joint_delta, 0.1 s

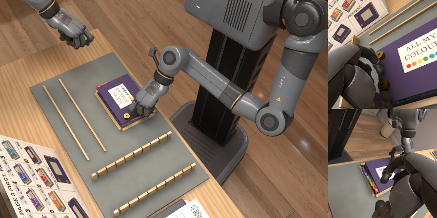R joints 8 98 -33 97 -47 77 64, 379 -366 175, 0 0 -100, -31 95 0, 18, tips 17 22 108, 26 70 109, 6 44 75, -13 40 66. L joints 28 21 -84 113 -10 -93 89, 360 -82 45, 2 0 -100, -100 7 -2, 19, tips 17 -22 107, 26 -70 109, 6 -44 74, -13 -40 67. Torso joints 730. Camera 903 357 1091, -47 -31 -83, -63 77 6

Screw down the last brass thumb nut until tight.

R500500500500500500500499t500500500i500500500m500500500r500500500 L477459512470478440549501t500500500i500500500m500500500r500500500
